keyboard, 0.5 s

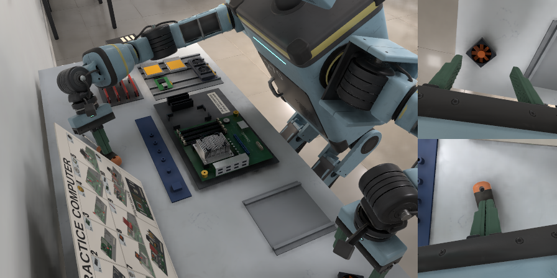R -307 686 734, 30 89 -35, -73 -2 -68, 0. L 270 635 350, 0 100 1, -41 0 91, 79. Base. Camera 732, -1 66 75, 100 2 0

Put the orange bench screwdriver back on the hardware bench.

R> z5
